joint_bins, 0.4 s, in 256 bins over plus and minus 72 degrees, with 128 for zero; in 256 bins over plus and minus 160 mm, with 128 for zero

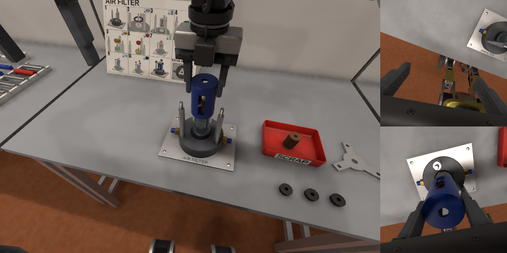R joints 108 14 -93 91 -72 91 -95, 416 1 204, 0 0 -100, -14 -99 0, 58. L joints -16 134 43 114 -44 89 -134, 331 229 314, 0 0 -100, 0 -100 0, 110. Torso joints 407. Base. Head 5 50. Camera 117 7 425, 64 6 -77, 9 -100 0

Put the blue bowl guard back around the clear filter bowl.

128 128 125 130 128 125 129 93 128 128 128 128 128 128 128 255 129 128 128 128 128 128
